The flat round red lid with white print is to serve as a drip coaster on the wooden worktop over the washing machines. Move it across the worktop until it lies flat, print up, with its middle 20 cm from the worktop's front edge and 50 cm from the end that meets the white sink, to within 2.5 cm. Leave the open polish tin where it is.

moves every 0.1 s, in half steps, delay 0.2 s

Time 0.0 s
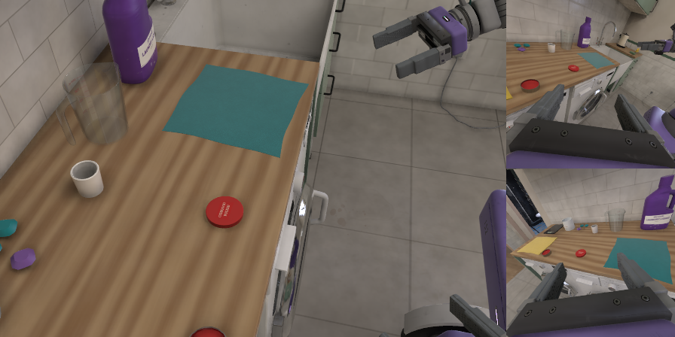C546 R560628446408533478478504598094e669569426 L549641321460528587590491544094e619570292

hold
R491504495
R476512485501500498500
R457522472502498494500
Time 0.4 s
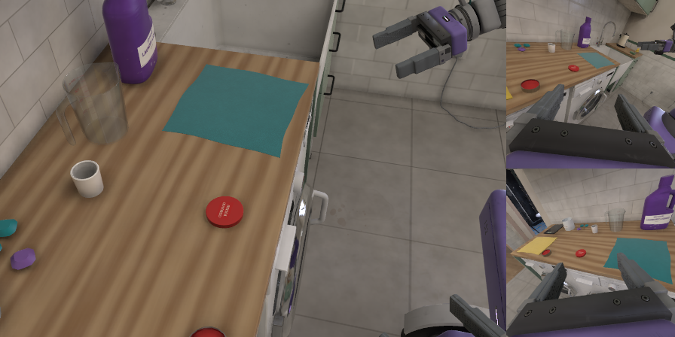C546 R560628445408532478479504598094e669569426 L549641321460528587590491544094e619570292

R441530462503498491500
R429534455504498489500
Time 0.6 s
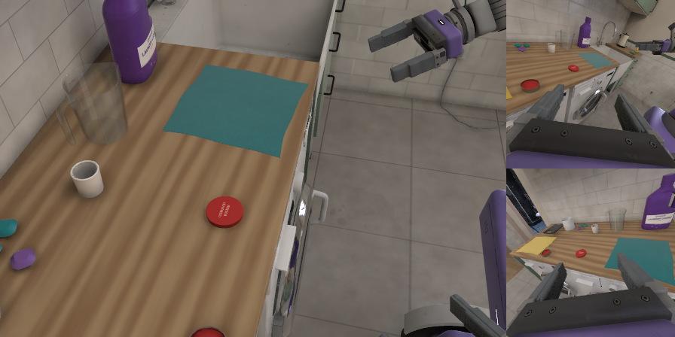C546 R556630443408534478478504598094e667569428 L550641321460528587590491544094e619570292

R424538452505496487500
R422542451505496485500
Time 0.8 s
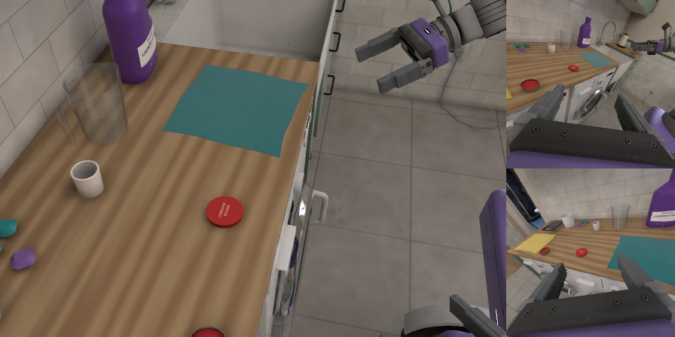C546 R550633439410537478477503597094e662569430 L549641321460528587590491544094e619570292

R422544451506496483500
R422546451506494483500
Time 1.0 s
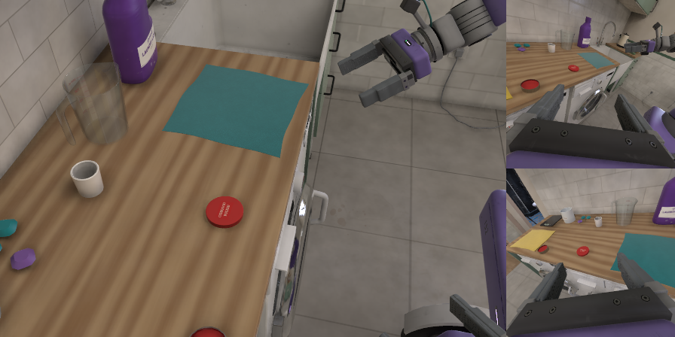C546 R541638434412542477476503597094e654569433 L549641321460528587590491544094e619570292

R421546453506494483500
R421548455508496484500
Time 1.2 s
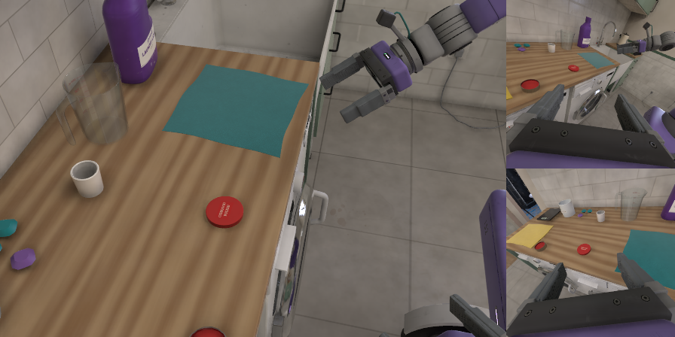C546 R533642428416548477474502597094e645569436 L549641321460528587590491544094e619570292

R422548455509496482500
R422550455506496483500
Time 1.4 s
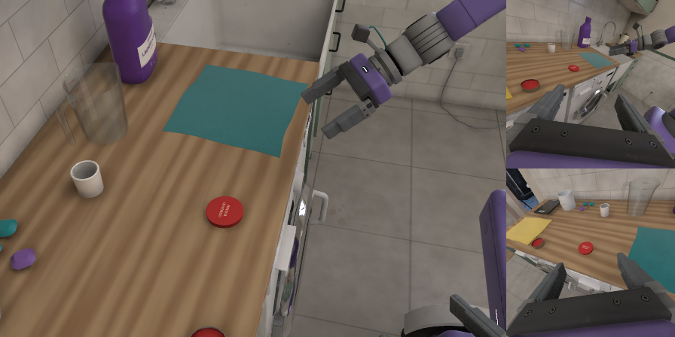C546 R525648424420554476472502596094e635571438 L549641321460528587590491544094e619570292

R423550460505496485500e400524464
R423554460505496485500e400522435
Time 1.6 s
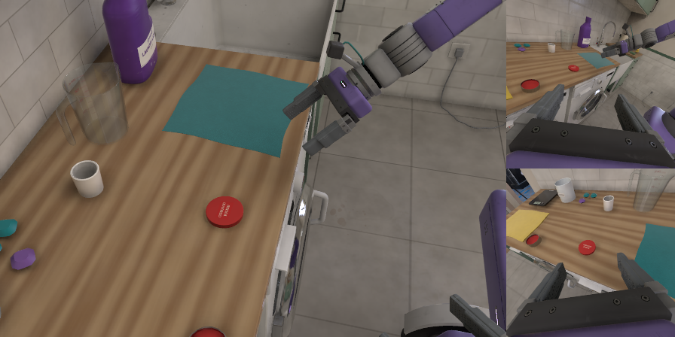C546 R517653418424560476471501596094e625574438 L549641321460528587590491544094e619570292

R425554460507496487500e406528424
R433554468504498489500e417536436
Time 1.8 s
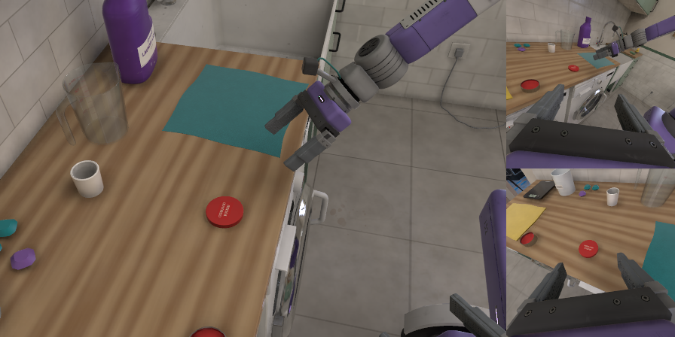C546 R509659414428565476469501595094e614577435 L549641322460528587590491544094e619569292

R439550474503500492500e429538454
R450544480e444538472
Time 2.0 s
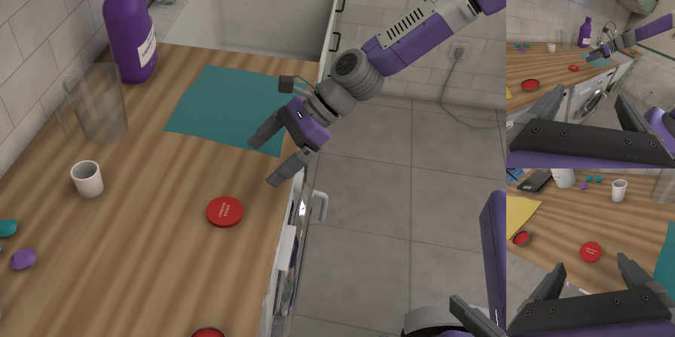C546 R501665410431569476468500595094e604579427 L549641321460528587589491544094e619570292

R461538484
R474528491
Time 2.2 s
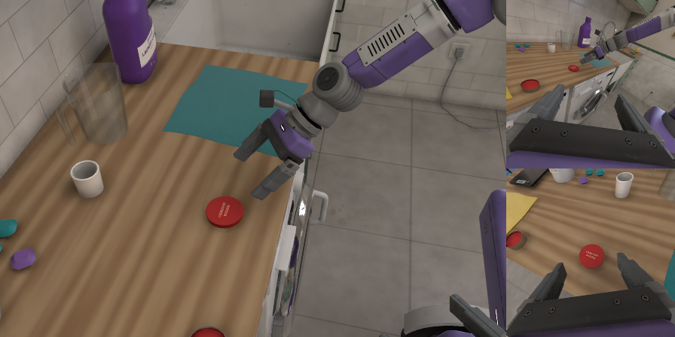C546 R495670407433571477468500595094e596583422 L549641322460528587590491544094e619569292

R482518496
R490510499
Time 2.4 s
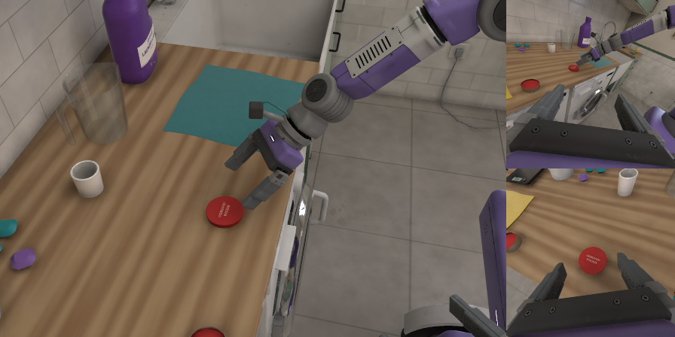C546 R491674405433571477468500595094e592587420 L549641321460528587590491544094e619570292

hold
hold
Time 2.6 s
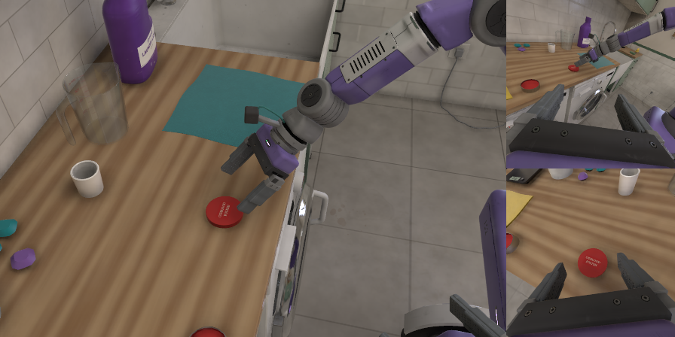C546 R489676405433570477468500595094e589589420 L549641321460528587590491544094e619570292

R498502499
R492512497
R483524494
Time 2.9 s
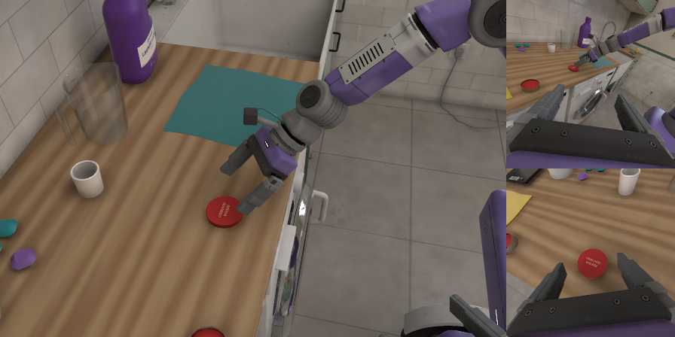C546 R489676405433570477468500595094e589590420 L549641321460528587590491544094e619570292

R477532494
R477538494
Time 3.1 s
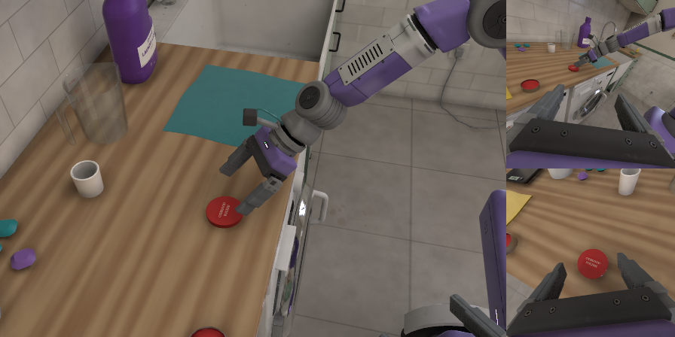C546 R489677405433570477468500595094e588591420 L550641321460528587590491544094e619570292

R479536493
R483530494
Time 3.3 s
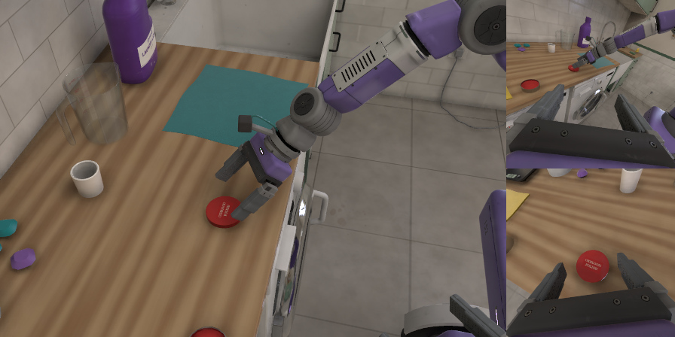C546 R486680404433570477468500595094e585594420 L549641321460528587590491544094e619570292

R489522496
R492516497
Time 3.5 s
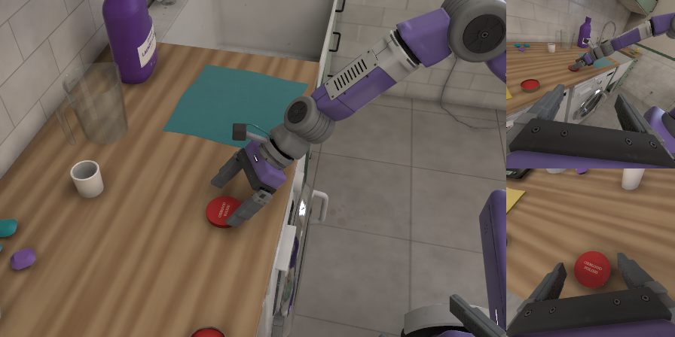C546 R484684403433570477468500595094e583597420 L549641321460528587590491544094e619570292

R496510501
hold
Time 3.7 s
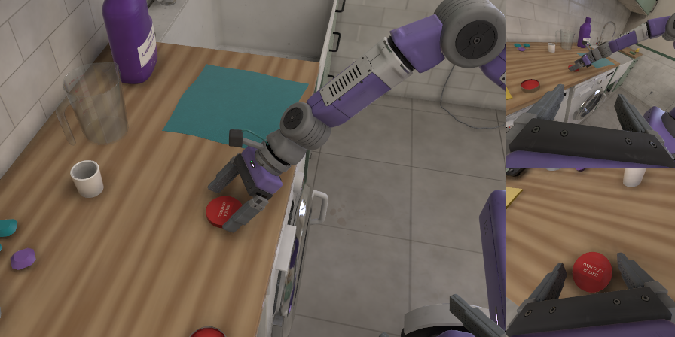C546 R483687403433570477468500595094e581600420 L549641321460528587590491544094e619570292

hold
R500500500500500500460
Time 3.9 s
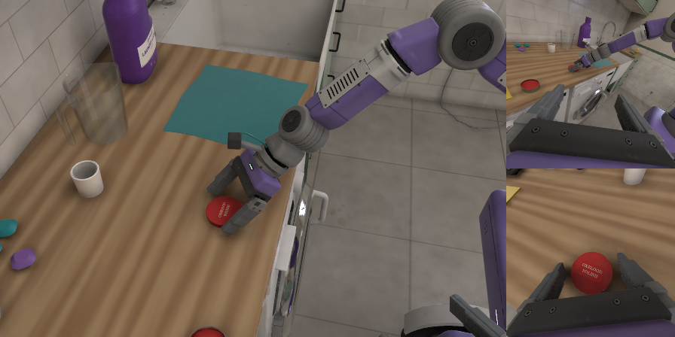C546 R482688403433570477468500595094e581601421 L549641321460528587590491544094e619570292

R500500500500500500460
R500500500500500500460
hold
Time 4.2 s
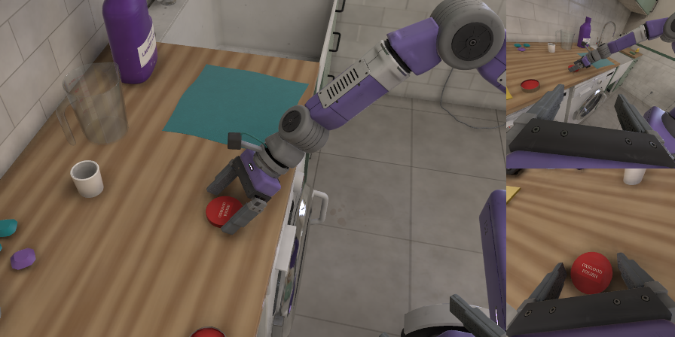C546 R482688403433570477468500595094e581601421 L549641321460528587590491544094e619570292

R500500500500500500460
R500500500500500500490
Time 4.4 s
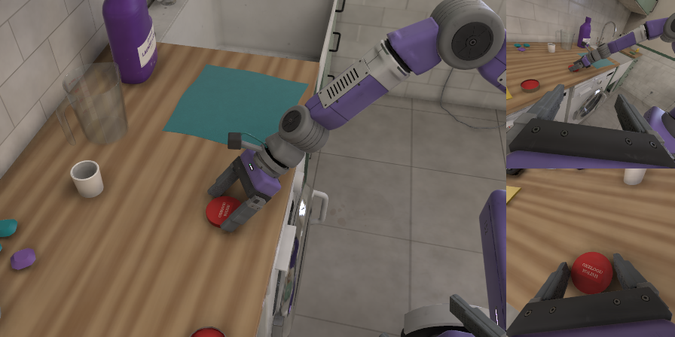C546 R482688403433570477468500595074e581601421 L549641321460528587590491544094e619570292

R500498500500500500490
R497480503500500500490
R494460506
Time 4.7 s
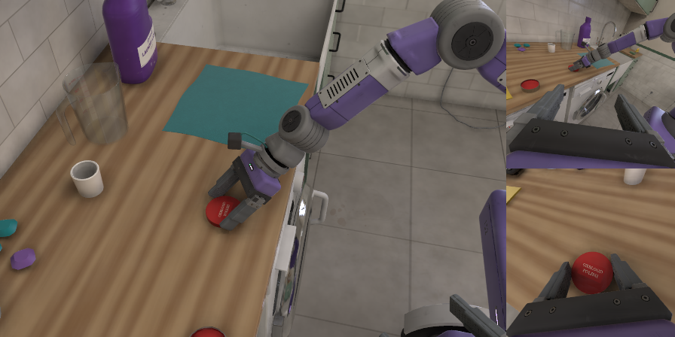C546 R482688403433570477468500595073e581601421 L549641321460528587590491544094e619570292

R490456511
R486466516
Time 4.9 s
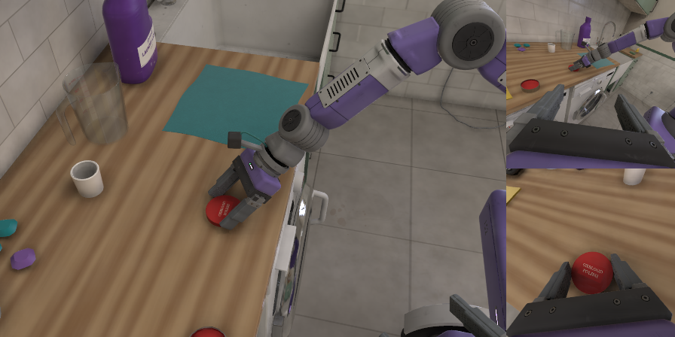C546 R482687403433570477468500595073e581600420 L549641322460528587590491544094e619570292

R489482513
R496494505
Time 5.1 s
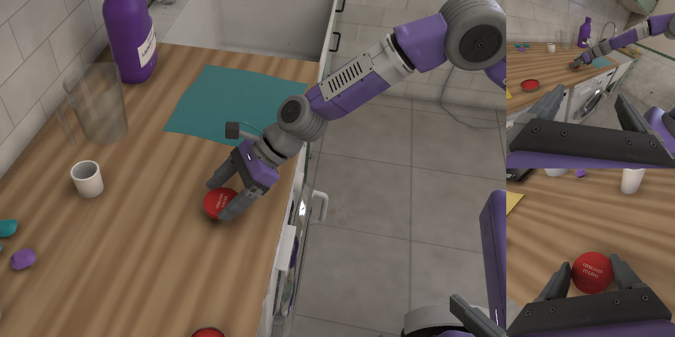C546 R481682404433570477468500595073e582598416 L549641321460528587590491544094e619570292

hold
hold
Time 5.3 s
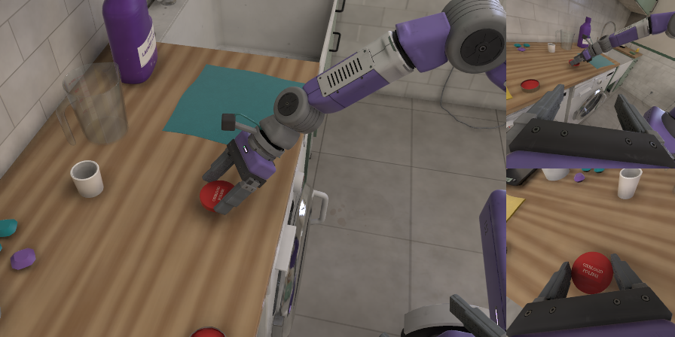C546 R480679406433570477468500595073e582597415 L549641321460528587590491544094e619570292

R486496514
R470490532500504500500
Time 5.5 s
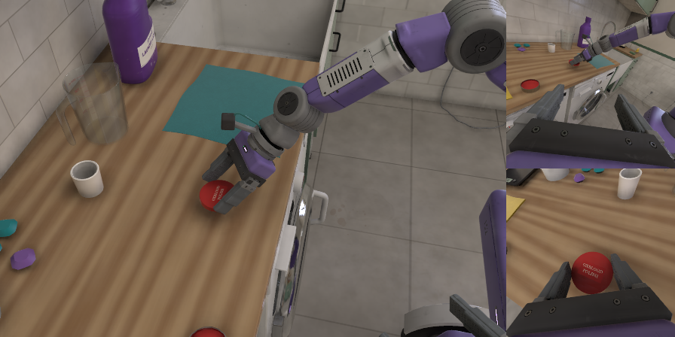C546 R480679405433570477468500595073e582597415 L549641321460528587590491544094e619570292

R454490552501508498500
R444492561500512500500
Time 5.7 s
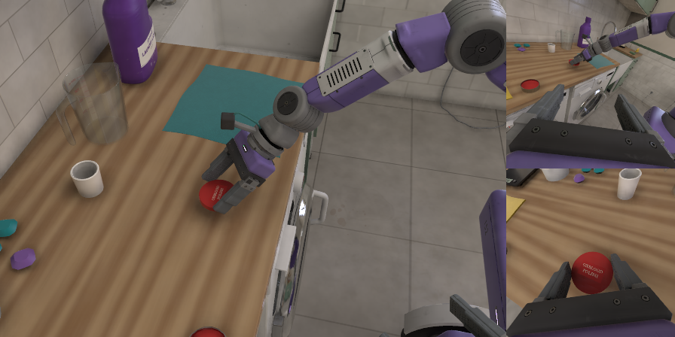C546 R479679407433570477468500595073e581598414 L549641321460528587590491544094e619570292

R447510560500512500500
R455528550501510503500
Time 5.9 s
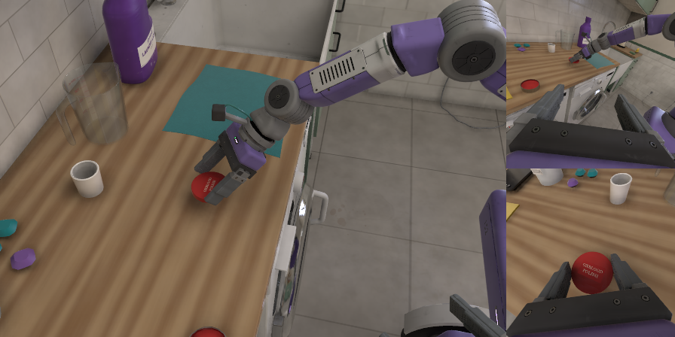C546 R474678412432571479471500596073e579601413 L549641321460528587590491544094e619570292

R471540532501506503500
R486542516499504502500
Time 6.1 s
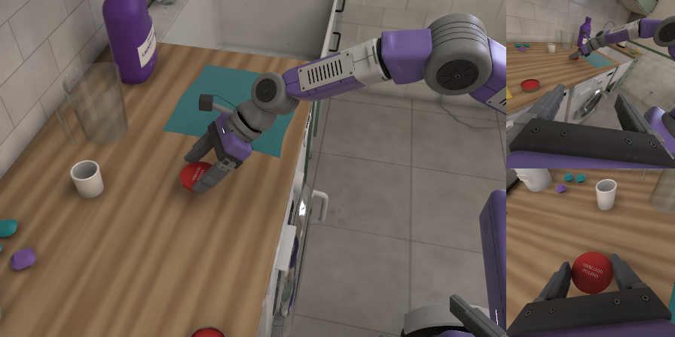C546 R468678418432571482475501597073e575608413 L549641321460528587590491544094e619570292

R494536504
R497526501
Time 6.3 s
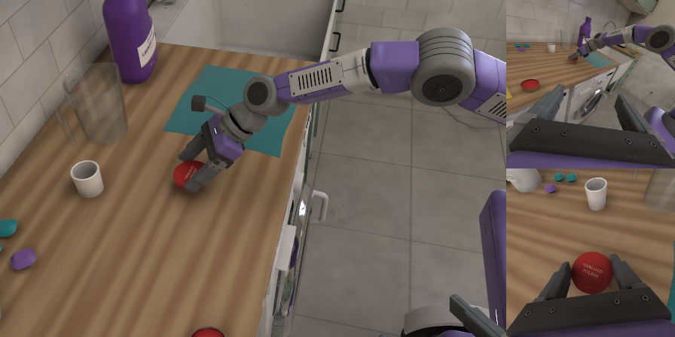C546 R465682422431571484477500597073e573613414 L549641321460528587590491544094e619570292

R500514500
hold
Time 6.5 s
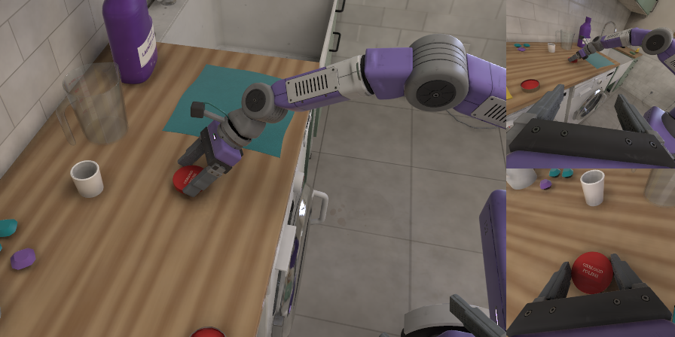C546 R464687422431570484478500598073e572616415 L549641321460528587590491544094e619570292

hold
R500502500501500498521
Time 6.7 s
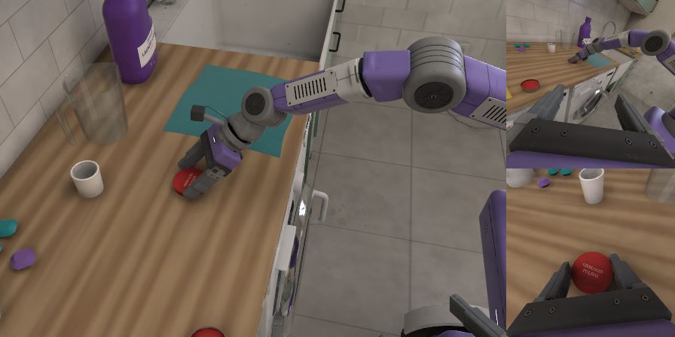C546 R464688422430570484478500598073e571617415 L549641321460528587590491544094e619570292

hold
hold
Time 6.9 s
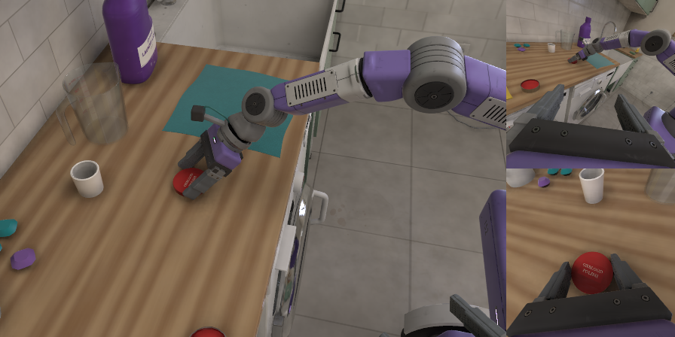C546 R464688422430570484478500598073e571617415 L549641321460528587590491544094e619570292

hold
hold
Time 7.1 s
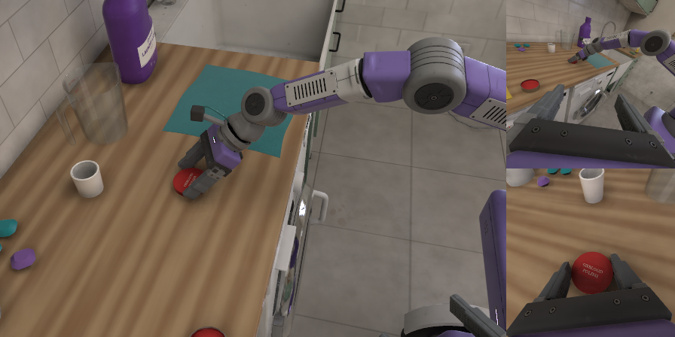C546 R464688422431571484478500598073e571617415 L549641321460528587590491544094e619570292

hold
hold
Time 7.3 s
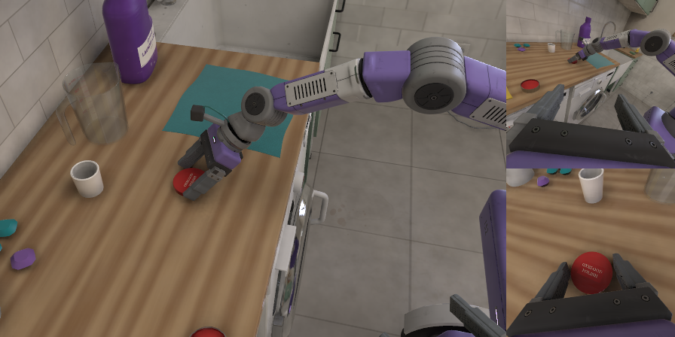C546 R464688423431571485478500598087e571617415 L549641321460528587590491544094e619570292

hold
R504492499
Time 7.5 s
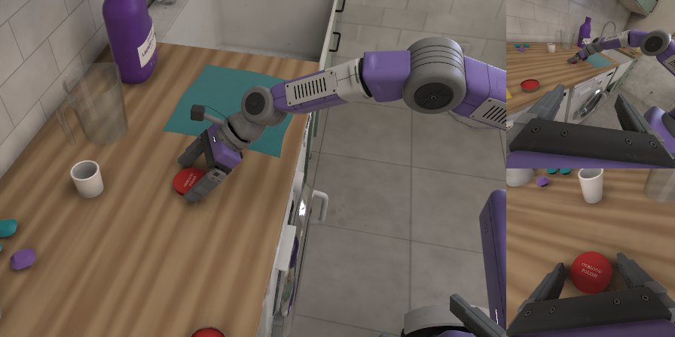C546 R464688423431571484478500598093e571617415 L550641321460528587590491544094e619570292

R512474502
R528448506
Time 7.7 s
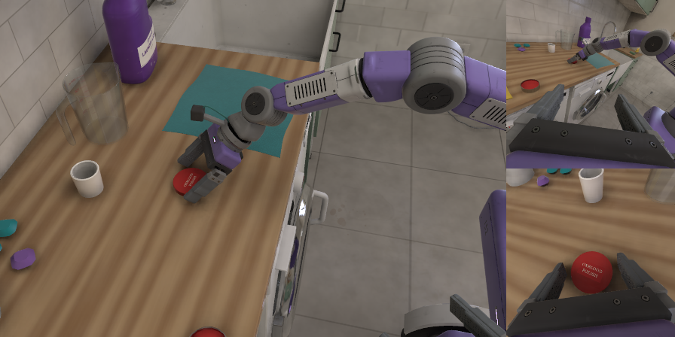C546 R464688423431571484478500598094e571617415 L549641321460528587590491544094e619570292

R547430510
R565420515
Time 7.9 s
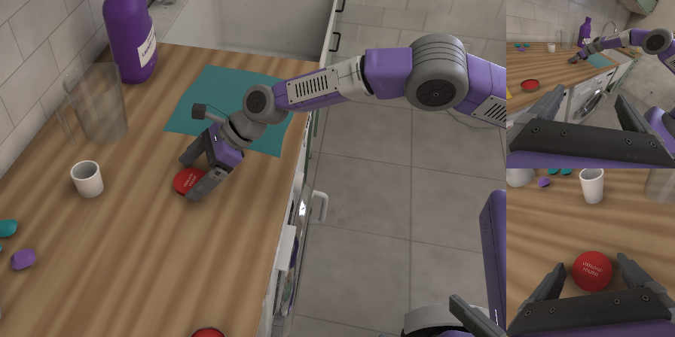C546 R465686423431571484478500598094e572615415 L549641321460528587590491544094e619570292

R574422518
R578428519
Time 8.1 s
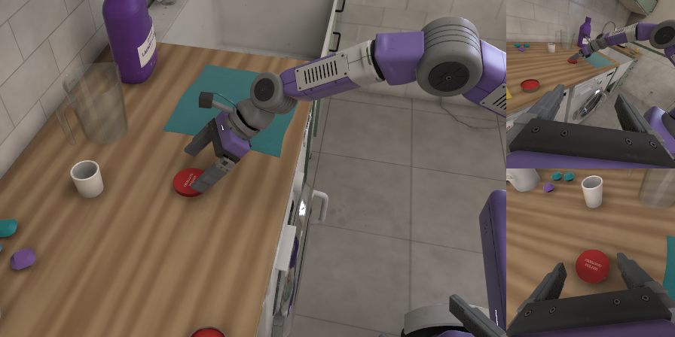C546 R470679424431571484478500598094e576606416 L549641321460528587590491544094e619570292

R578436519
R569450516
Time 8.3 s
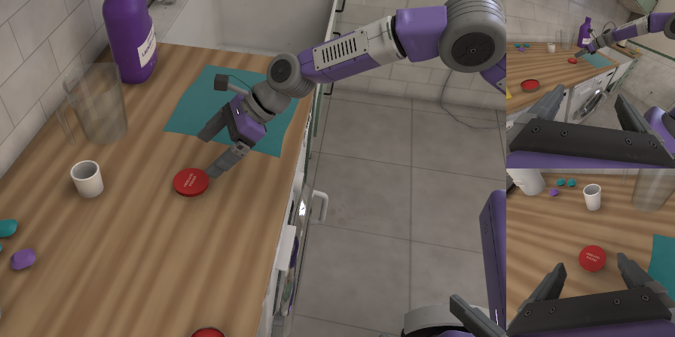C546 R477670425431570484478500598094e583596417 L549641321460528587590491544094e619570292

R551466512
R529482508
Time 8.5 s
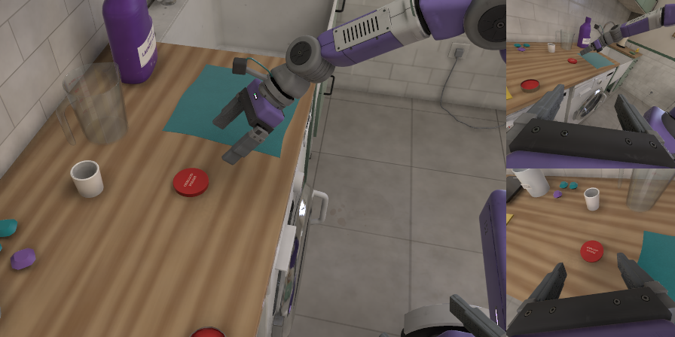C546 R486663427431570484478500598094e591588419 L549641321460528587590491544094e619570292

R511494504
R502498501
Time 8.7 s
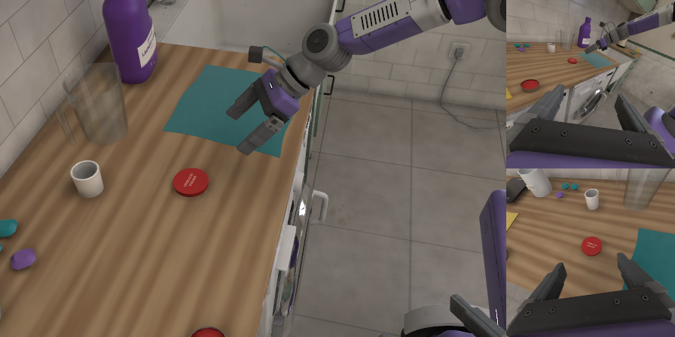C546 R492659428431570484478500598094e596583420 L550641321460528587590491544094e619570292

hold
hold
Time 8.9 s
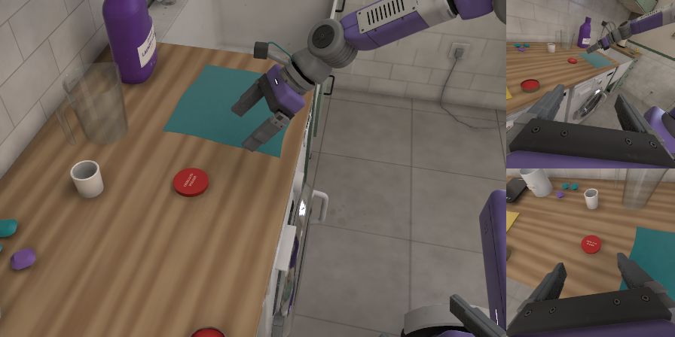C546 R493658429431571484478500598094e598582421 L549641321460528587590491544094e619570292

hold
hold
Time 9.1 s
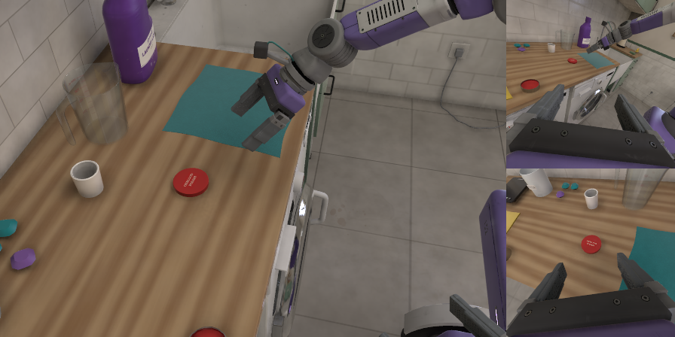C546 R493658429431571484478500598094e598582420 L549641321460528587590491544094e619570292

hold
hold
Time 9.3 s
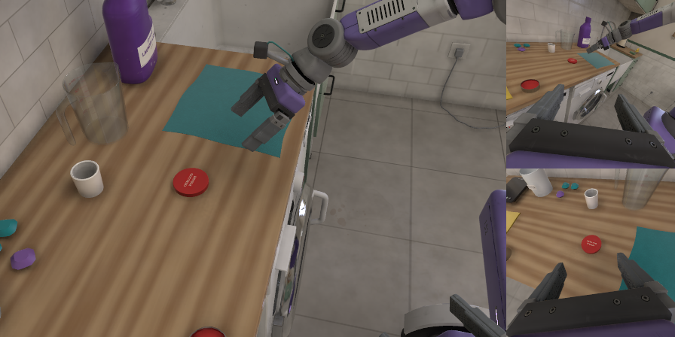C546 R493658429431571484478500598094e598582420 L549641321460528587590491544094e619570292

hold
hold
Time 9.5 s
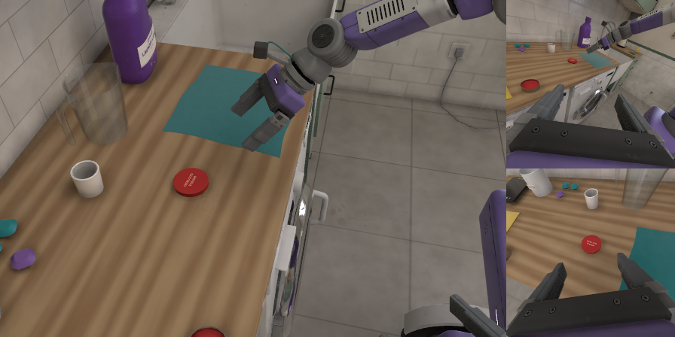C546 R493658429431571484478500598094e598582420 L549641321460528587590491544094e619570292

hold
hold
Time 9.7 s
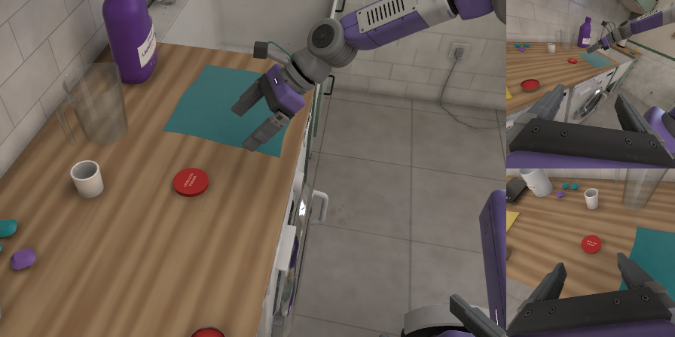C546 R493658429431571484478500598094e598582420 L549641321460528587590491544094e619570292

done
